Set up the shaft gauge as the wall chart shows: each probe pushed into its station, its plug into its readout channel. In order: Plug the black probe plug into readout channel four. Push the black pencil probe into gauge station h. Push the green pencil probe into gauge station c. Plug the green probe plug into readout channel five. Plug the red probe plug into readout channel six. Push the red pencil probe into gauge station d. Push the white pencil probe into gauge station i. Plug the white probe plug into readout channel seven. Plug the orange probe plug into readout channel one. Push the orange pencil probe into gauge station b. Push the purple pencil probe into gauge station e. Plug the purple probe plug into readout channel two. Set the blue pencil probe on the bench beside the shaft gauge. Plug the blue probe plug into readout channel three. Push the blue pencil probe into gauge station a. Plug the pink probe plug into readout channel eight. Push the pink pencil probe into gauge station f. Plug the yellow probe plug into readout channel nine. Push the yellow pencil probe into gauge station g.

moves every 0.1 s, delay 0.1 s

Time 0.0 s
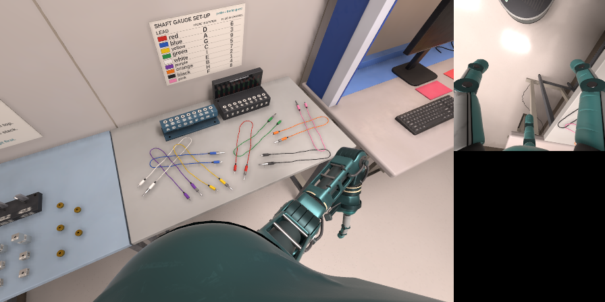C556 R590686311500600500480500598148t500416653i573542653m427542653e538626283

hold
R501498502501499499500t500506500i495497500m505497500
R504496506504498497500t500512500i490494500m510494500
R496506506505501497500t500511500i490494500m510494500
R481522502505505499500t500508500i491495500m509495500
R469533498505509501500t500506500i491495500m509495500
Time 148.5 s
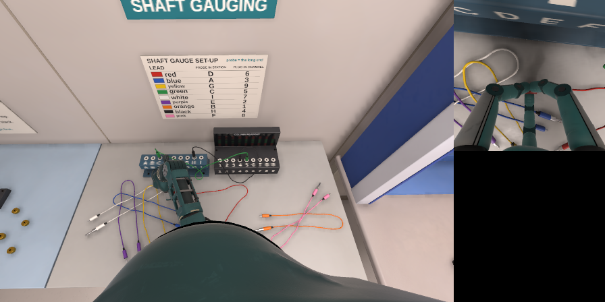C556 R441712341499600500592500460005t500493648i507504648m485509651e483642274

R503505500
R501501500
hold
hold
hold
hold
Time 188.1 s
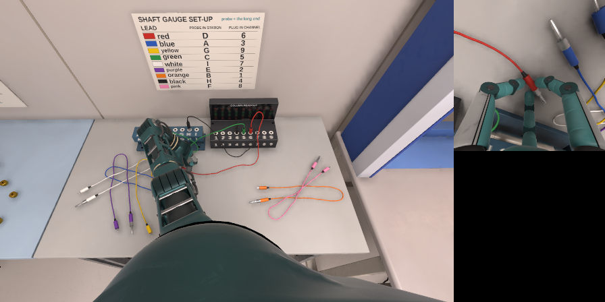C556 R454690358499600500400499499026t500478652i518511652m482510652e467619301

Rt500499500m498501500
Rt500502500
Rt500503499i497498499m503498499
Rt500501500i500500499m501500501
hold
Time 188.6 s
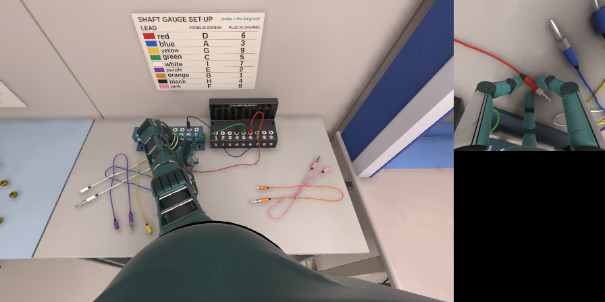C556 R454690358499600500400499499027t500478652i518511652m481511652e467619301

Ri501501500m499500500
Rt500499500i501501501m499501500
R498494500500502502500
R496487500501504505500
R493488499502507510500
R489493498502510514500
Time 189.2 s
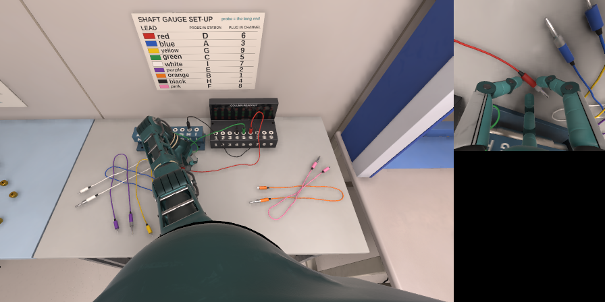C557 R453687358494600501400494503030t500477652i520512653m480512653e469622299

R487496498501512517500
R486496499502513518500
R486496499501513519500
R486495499500514519500
R488493499500515518500
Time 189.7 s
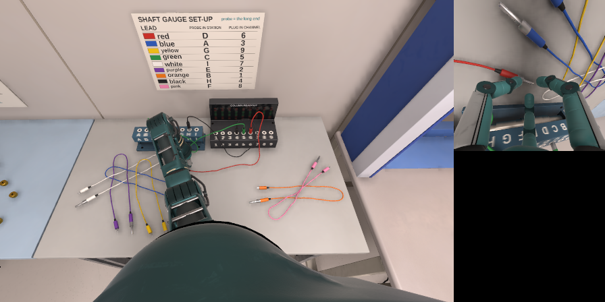C557 R444684358463593509411462525030t500476652i520512653m480512653e476627295

R490493498499515517500
R491493499497516516500
R492494500495517515500
R495496500494517514500
R497497500493518512500
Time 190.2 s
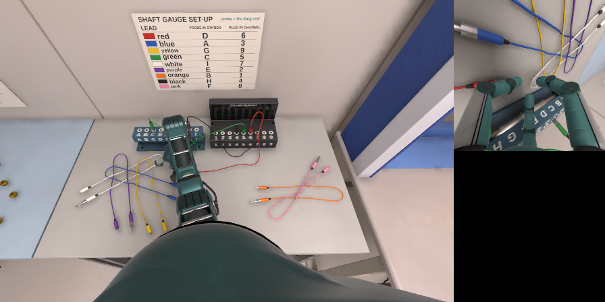C556 R439681358444580519435442549030t500476652i520512653m480512653e480631293

R499499500491518511500
R501501500490518510500
R503502500489519508500
R503502500489518507500
R504503500488518507500
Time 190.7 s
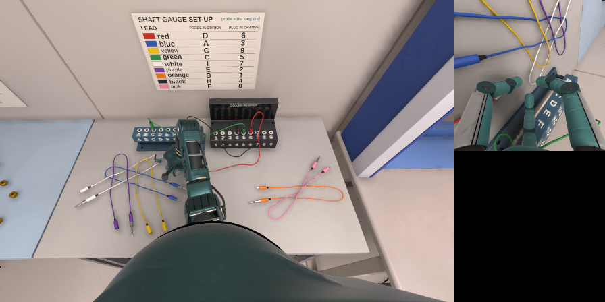C556 R439680358437573528472445578030t500476652i520512653m480512653e485633291

R505503499487518507500
R506503498487517507500
R506502497487517506500
R506501496486517506500
R507500495486517507500
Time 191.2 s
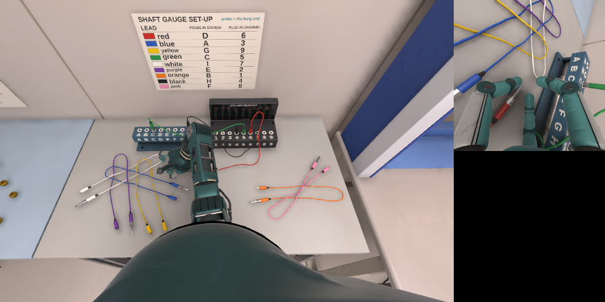C557 R441682357439573532507465593030t500476652i520512653m480512653e489634290

R508499495486516507500
R508498494485516507500
R508497493485516507500
R509497492485516507500
R510497491485515507500
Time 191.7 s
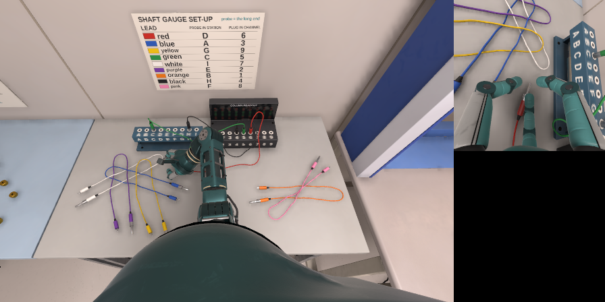C557 R446681353439574530539494592030t500476652i520512653m480512653e494637286

R511497491485515508500
R511497491484515508500
R511497490484515507500
R512497490484515507500
R513498490485515508500
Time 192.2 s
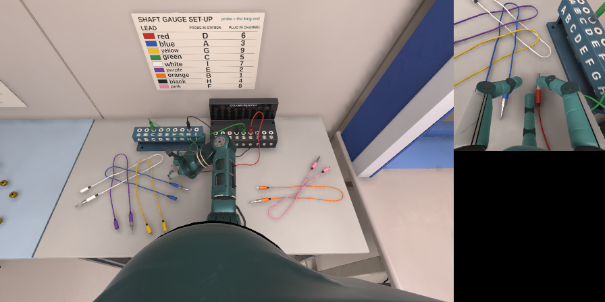C557 R452679348438574526562527574030t500476652i520512653m480512653e498640280

R513499489485515508500
R513499489485515508500
R513499489485515508500
R513500489484515507500
R512501488484515507500
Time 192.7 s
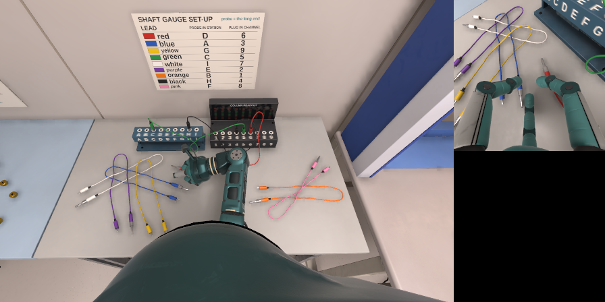C556 R459678342434571523573554542030t500476652i520512653m480512653e501644270

R512501488485515508500
R512502487485515508500
R512503486484514508500
R511502487486513508500
R509502488488512507500
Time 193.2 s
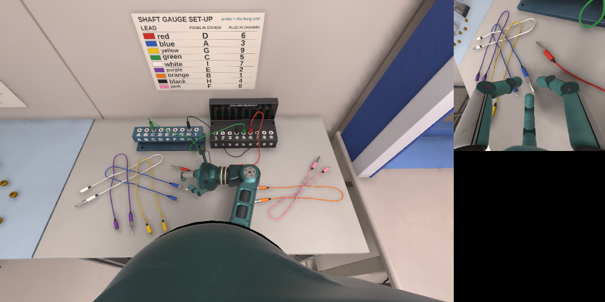C556 R465679335430568521570572503030t500476652i520512653m480512653e501647259

R507503490490509505500
R506502492493507504500
R504501495495505503500
R502501497497503502500
hold
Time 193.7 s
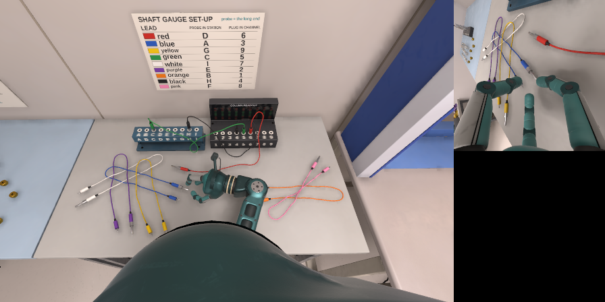C556 R469680331427565521562576482030t500476652i520512653m480512653e500648254

hold
hold
B503500500
B515500500
B531500499
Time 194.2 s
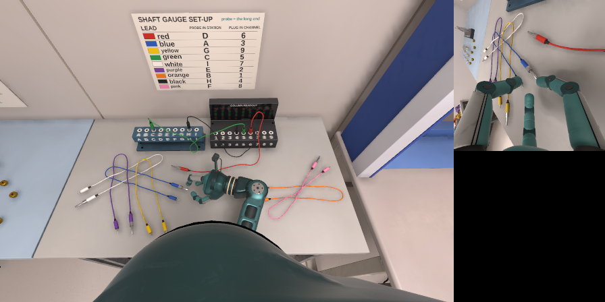C556 R469680331427564522562576482030t500476652i520512653m480512653e500648256

B542500499
B543500499
B535500499
B520500500
hold
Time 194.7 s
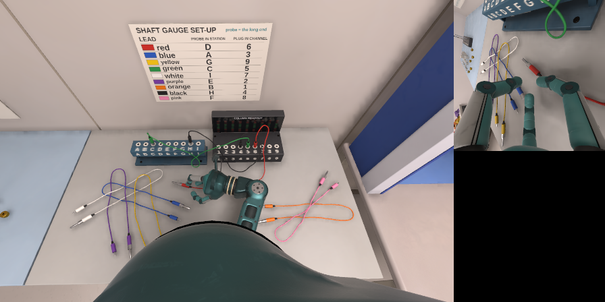C557 R469680329427565521562576481030t500476652i520512653m480512653e501647251

hold
R501498496
hold
hold
hold
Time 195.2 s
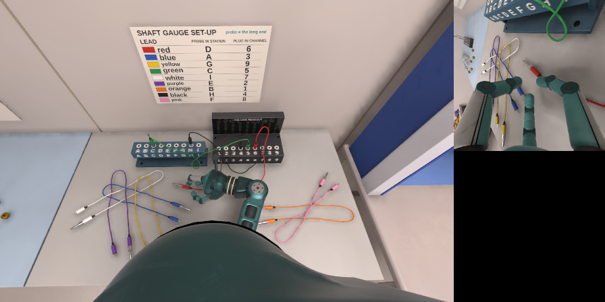C556 R469680331427565521562576482030t500476652i520512653m480512653e500648254

hold
R500499498500500500500
R500499499
hold
R500501501
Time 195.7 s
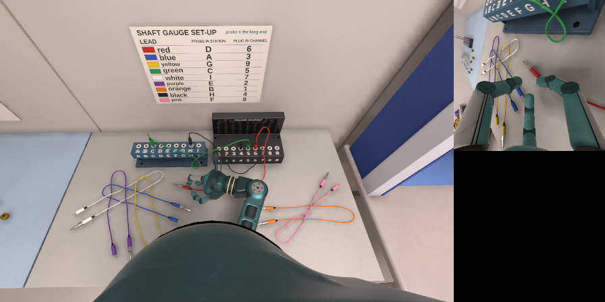C556 R469680331427565521562576482030t500476652i520512653m480512653e500648254

hold
hold
R500499498
hold
hold
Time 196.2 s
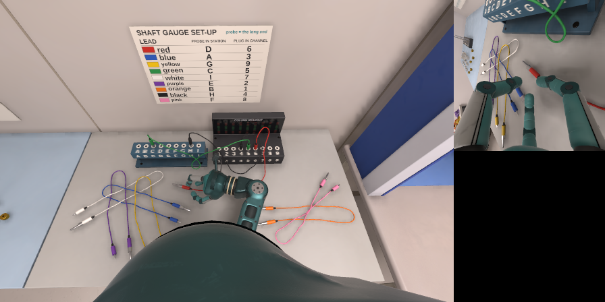C556 R469680331427565521562576482030t500476652i520512653m480512653e500648253

R500500500
hold
hold
hold
hold
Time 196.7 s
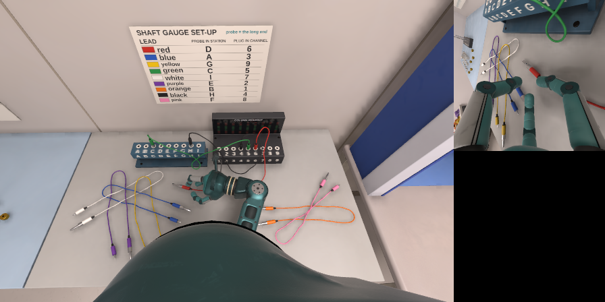C556 R469680330427565521562576482030t500476652i520512653m480512653e500648253

hold
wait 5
R493504504500499501500
R485508507
R482509509
R483508509500499500500
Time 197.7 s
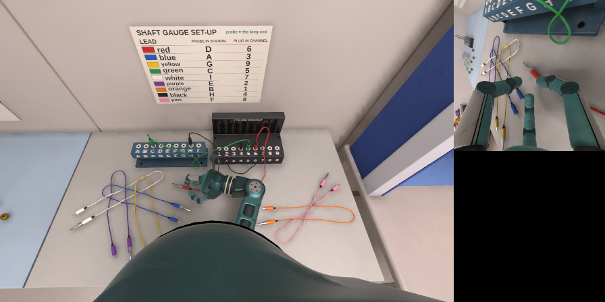C556 R465682332426564520562577482030t500476652i520512653m480512653e500648255

R483508509
R484509508
R488510505
R493511503501500500500
R497511501
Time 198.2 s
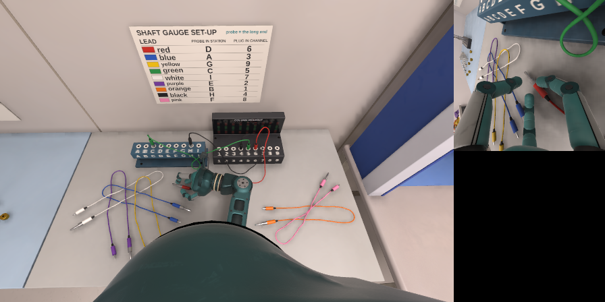C557 R457687336426564520562577483030t500476652i520512653m480512653e499647259

R500509500
R503505499
R506504498i501501500
R507504498
R507504498i503502501m497502501
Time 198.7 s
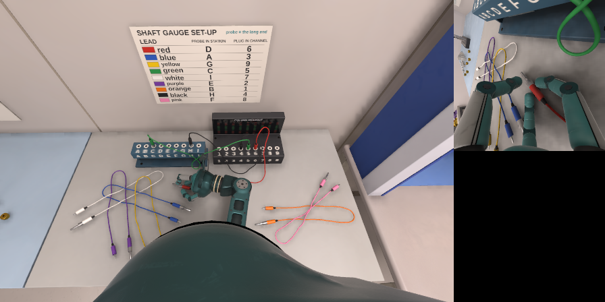C556 R458689336425563520561577484026t500476652i518510652m482510652e500647260

R505503498i504502501m496502501
Ri505503501m495503502
Rm494503502
Ri505503502
Ri506503502m493504502
Rm493504503
Ri506504503m493504503
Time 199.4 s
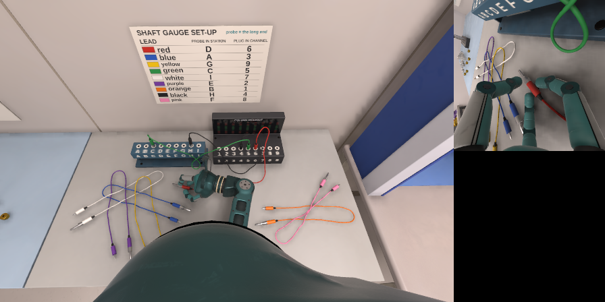C556 R459689336425563520561577484028t500476652i519511652m482511652e500647260

Rm492504503
hold
Ri506504503m492505503
Rt500503500i501501502m498501502
Rt500508500i494497501m505497501
Rt500512500i490494500m509495500
Rt500503499i495497498m504498498
Rt500507497i490494495m510494495
Rt500509495i485492491m515492492
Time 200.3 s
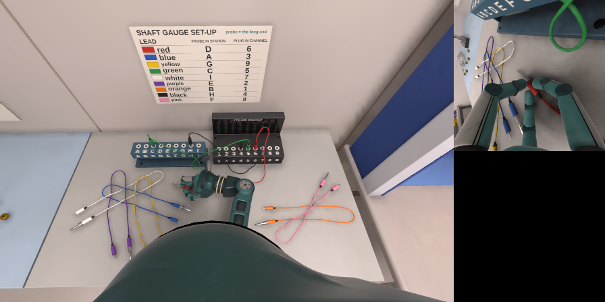C556 R459690336426564520562577484013t500486652i513507652m487508652e500647260

Rt500512494i483490489m517490490
Rt500507496i484491490
hold
hold
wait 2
R500496500i484491490
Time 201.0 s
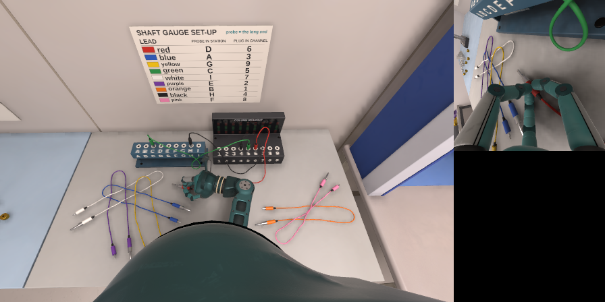C556 R459690336426564520562577484003t500497646i511507651m489507651e500647260

R500492500
R500488500
R500486500
R500482500
R500480500
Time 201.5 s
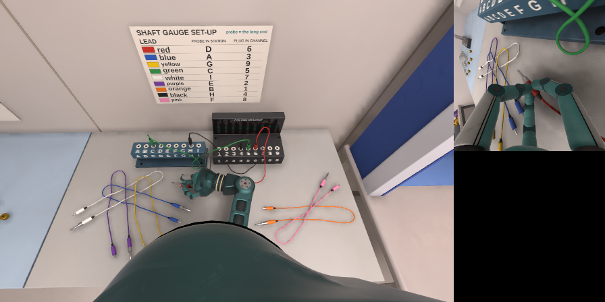C556 R459683335426564520562577484003t500497646i511507651m489507651e500647258

R500482500
R500486500
R500491500
R500495500
R500497500
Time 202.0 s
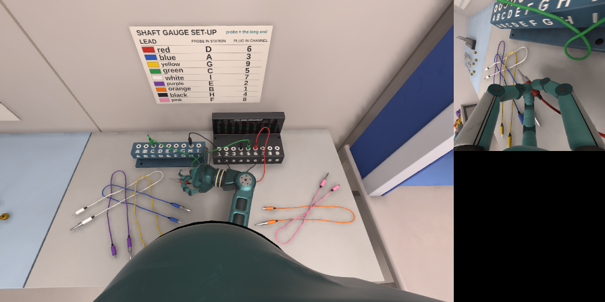C556 R459677335426564520562577483003t500497646i511507651m489507651e499647257

hold
hold
hold
R499490501500499499500
R497479502501498498500
R494472504503495494500
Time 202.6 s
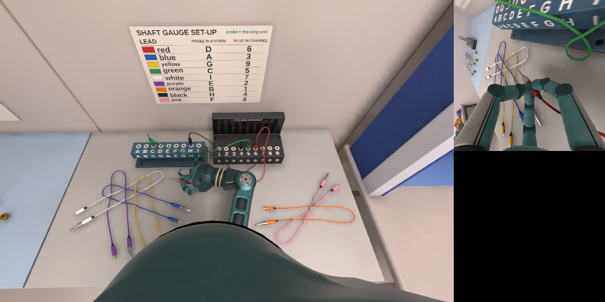C556 R459673336426565519563576484003t500497646i511507651m489507651e499647257

R490471505505492490500
R488471507507491487500
R487473508507491486500
R486473509507491485500
R485474509508491484500
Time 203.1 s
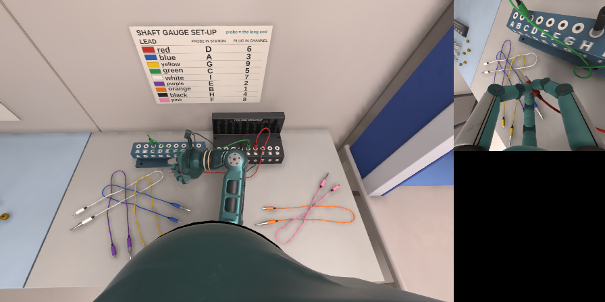C556 R454659339439577517579561502003t500497646i511507651m489507651e498645268

R485474511508492484500
R484475513507493484500
R483476515507494484500
R482477517507494484500
R482479518507494483500
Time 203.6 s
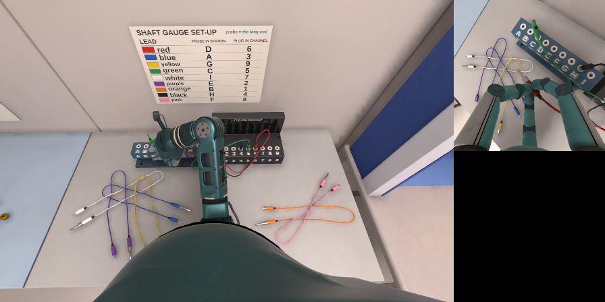C557 R445646346463590522592533521003t500497646i511507651m489507651e490637286

R482482519507494483500
R483484520508494483500
R485487520508495483500
R488494519506496483500
R491500519505496482500
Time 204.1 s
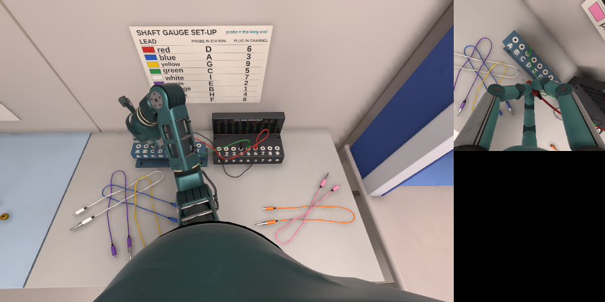C557 R437637357490594532594499533003t500497646i511507651m489507651e476625298

R493504519505496482500
R494505518505496482500
R494504516506494483500
R493501515506493483500
R491498513505492483500
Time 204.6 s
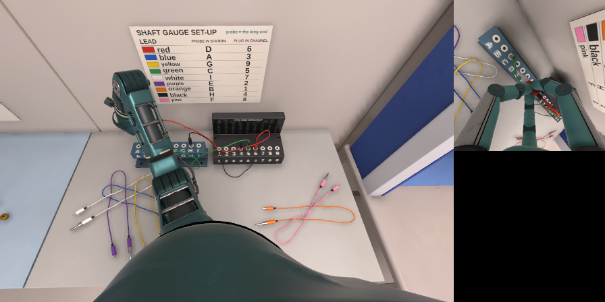C557 R435639367518589541585465540003t500497646i511507651m489507651e464616302

R490496512504490484500
R489496510504489484500
R489497507503490485500
R492503502500491486500
R497510498498493488500
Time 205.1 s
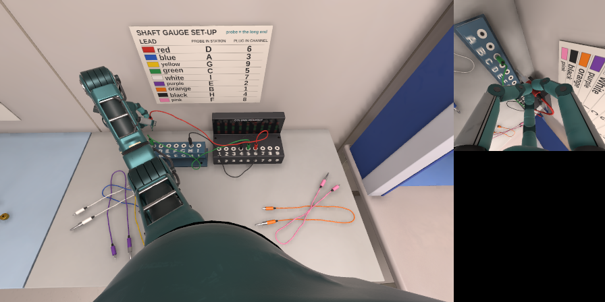C557 R430638373535578552562439550003t500497646i511507651m489507651e454608302

R502515494497495491500
R505517492496498494500
R504515493497499497500
R503510495498500498500
hold
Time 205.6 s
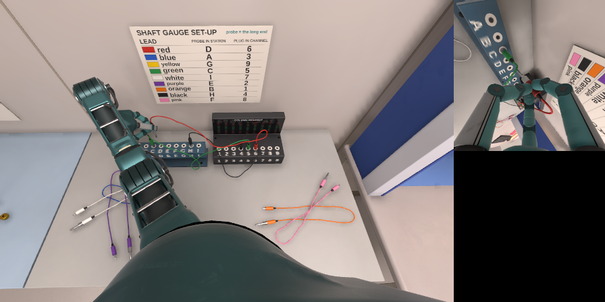C557 R431645370542576550550435557003t500497646i511507651m489507651e453609301

hold
hold
hold
hold
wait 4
R500508500
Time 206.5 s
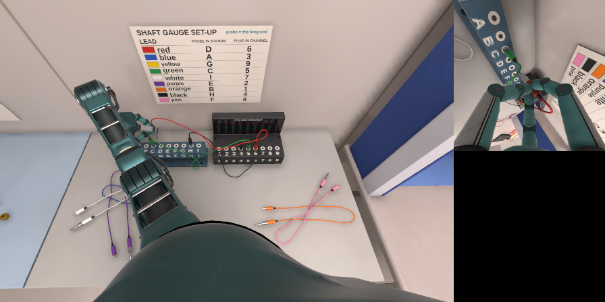C556 R431646370542576549550435557003t500497646i511507651m489507651e453609301

R500516500
R501520500501500499500
R500518500
R500513499
R500506499t500501500i483490490m516491490
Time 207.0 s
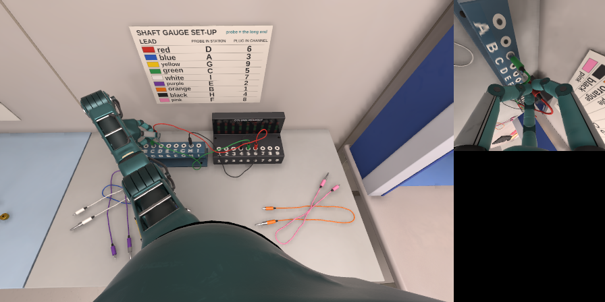C557 R431654370543575550549434557003t500497646i511507651m489507651e454612299

R500503500
hold
Rm517490490
hold
hold
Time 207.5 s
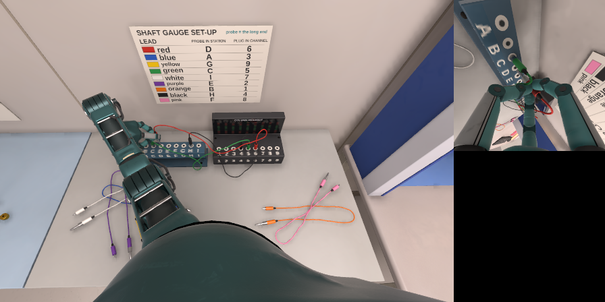C556 R431655370543575550549434557003t500497646i511507652m489507651e454612299

Rt500502500
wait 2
Rt500502499i482490490m518490490
hold
Ri482489489
R500501500
R500502500501500500500t500503499m518489489
